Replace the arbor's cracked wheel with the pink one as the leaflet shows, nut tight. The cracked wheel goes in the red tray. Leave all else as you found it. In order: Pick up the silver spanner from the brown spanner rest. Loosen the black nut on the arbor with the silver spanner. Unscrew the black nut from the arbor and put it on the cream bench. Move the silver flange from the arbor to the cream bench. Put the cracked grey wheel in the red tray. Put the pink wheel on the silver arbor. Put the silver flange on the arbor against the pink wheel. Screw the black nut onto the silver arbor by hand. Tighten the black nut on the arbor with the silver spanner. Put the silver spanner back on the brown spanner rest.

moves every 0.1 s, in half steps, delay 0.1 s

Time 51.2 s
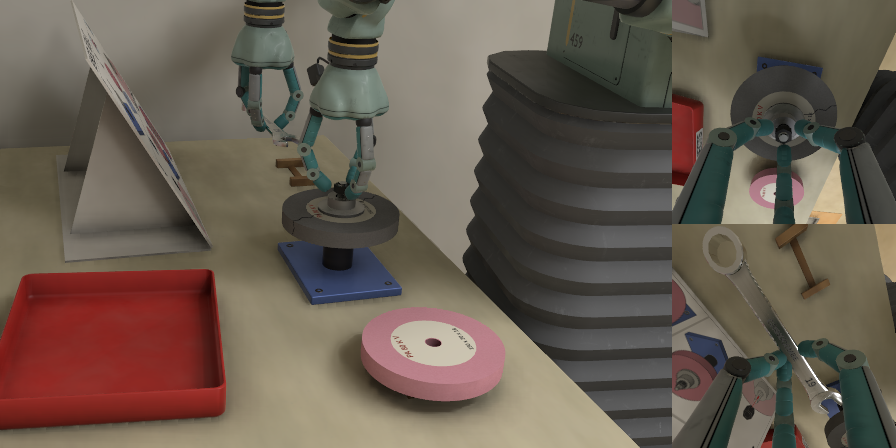C524 R474594555500600500576500435009t500495645i524512646m495503645e513531613 L506593492500600500570501572029t500522646i519489646m481489647e519511427

L503498500501668499500
L501498499500668500500
L504498498500660500500t500497500i497502500m505502499
L503498497500624500500t500496500i496502500m505503499
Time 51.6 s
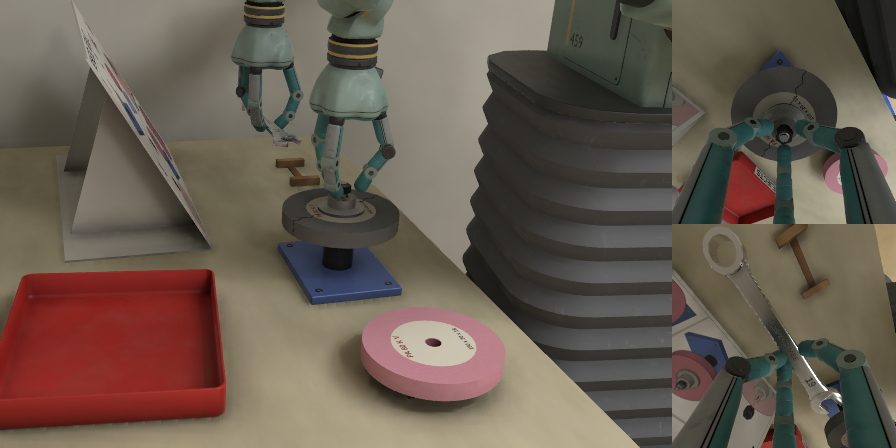C524 R474594555500600500576500435009t500495645i524512646m495503645e513531613 L506593492500600500600500494027t500522646i519489647m481489647e519506428

L504496498500580500500i496502500m505503500
Lt500496500i496502500m504502500
L501496499500514500500t500496500i496502500m504502500
L503498500500500500500t500496501i496502500m500500499
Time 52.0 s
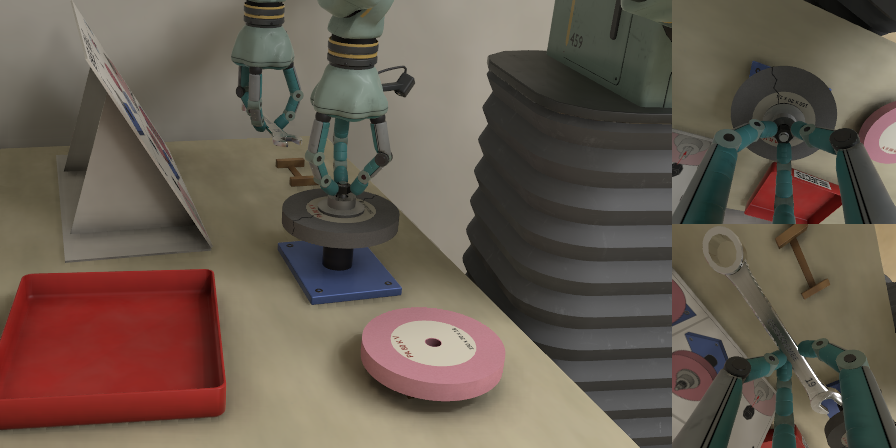C524 R474594554500600500576500435009t500495645i524512646m495503645e513531613 L506593492500600500592500462018t500517646i515491647m485492647e519505429

L503498500500488500500t500498501i499500500
L504498498500452500500t500497498i495503497m507503497
L503498497500414500500t500494496i491505495m512507495
L503498497500376500500t500493496i490506495m512507495
